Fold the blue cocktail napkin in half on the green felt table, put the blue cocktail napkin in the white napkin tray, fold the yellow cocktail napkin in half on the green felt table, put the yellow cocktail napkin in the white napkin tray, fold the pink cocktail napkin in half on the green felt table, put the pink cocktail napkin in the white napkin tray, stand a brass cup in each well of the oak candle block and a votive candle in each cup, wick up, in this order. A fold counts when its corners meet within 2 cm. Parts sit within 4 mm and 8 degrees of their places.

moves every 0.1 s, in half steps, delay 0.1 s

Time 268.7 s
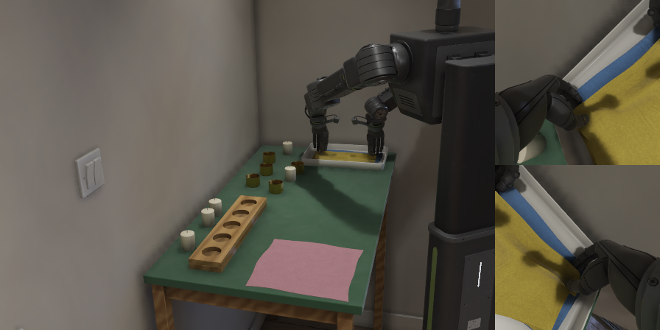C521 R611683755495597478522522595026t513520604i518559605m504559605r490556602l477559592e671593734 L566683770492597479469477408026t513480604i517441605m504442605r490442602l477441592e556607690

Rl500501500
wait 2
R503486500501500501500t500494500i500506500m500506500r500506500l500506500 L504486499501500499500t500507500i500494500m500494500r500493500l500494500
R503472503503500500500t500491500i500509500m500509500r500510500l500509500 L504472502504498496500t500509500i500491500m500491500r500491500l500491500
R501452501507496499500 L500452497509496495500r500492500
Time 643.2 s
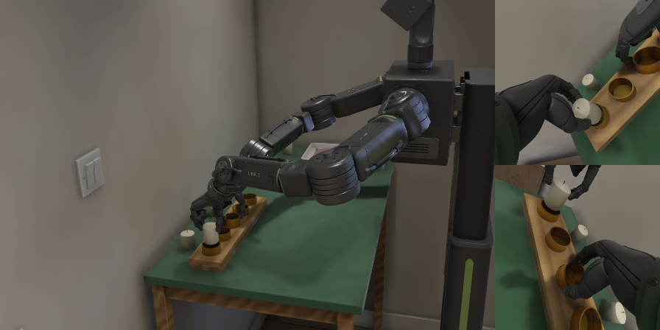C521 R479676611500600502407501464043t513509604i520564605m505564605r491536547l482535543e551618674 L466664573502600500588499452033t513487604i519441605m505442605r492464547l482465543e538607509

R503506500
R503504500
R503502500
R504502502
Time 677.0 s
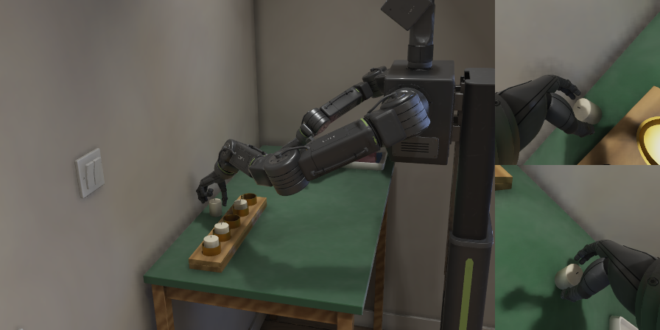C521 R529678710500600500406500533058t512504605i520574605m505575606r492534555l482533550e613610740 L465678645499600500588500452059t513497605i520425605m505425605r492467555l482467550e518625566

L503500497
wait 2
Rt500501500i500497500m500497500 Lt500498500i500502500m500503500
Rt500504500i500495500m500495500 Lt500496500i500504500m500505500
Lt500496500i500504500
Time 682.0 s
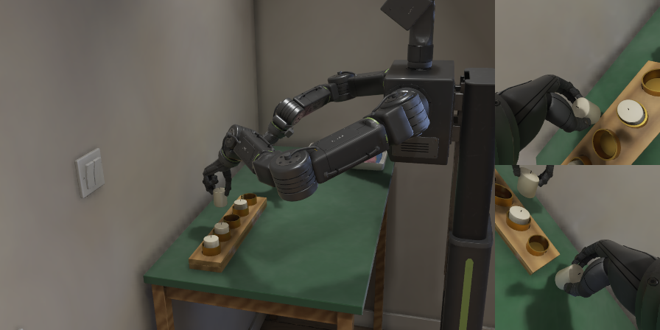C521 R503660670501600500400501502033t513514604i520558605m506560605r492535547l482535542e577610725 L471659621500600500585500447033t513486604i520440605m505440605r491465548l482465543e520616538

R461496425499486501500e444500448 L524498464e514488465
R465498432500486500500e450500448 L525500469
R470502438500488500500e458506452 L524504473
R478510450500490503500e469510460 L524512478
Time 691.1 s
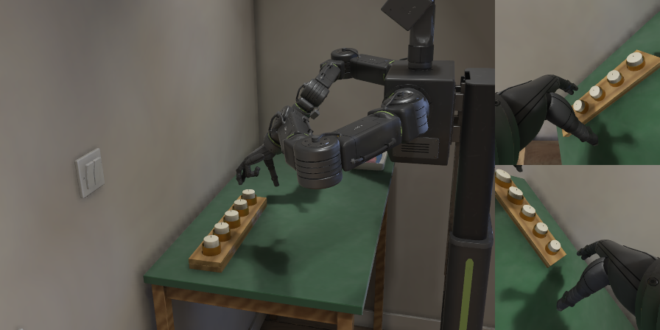C521 R522644663500600501400500502081t512490603i520589604m505589605r491534555l482533550e580590729 L500644599500600500594500467081t512510603i520411604m505410606r492466555l482468550e531601515

hold
hold
hold
hold
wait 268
done
